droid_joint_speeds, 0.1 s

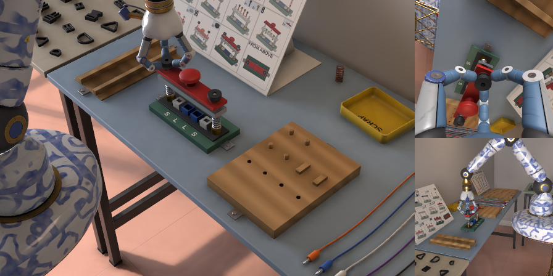R joints -16 30 -1 105 0 45 20, 503 113 117, 1 -1 -100, 100 -10 1, 28, tips 0 -22 131, 20 10 131, -19 11 131. Torso joints 534. Base. Camera -204 -871 988, 47 57 -67, 74 -67 -5

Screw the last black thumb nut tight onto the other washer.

[0.39, 0.03, 0.48, -0.02, -0.30, 0.05, -1.75, 0.82, 0.000, 0.000, 0.000, 0.000, 0.000, 0.000, 0.000, 0.000, 0.000, 0.000, 0.000, 0.000, 0.00]
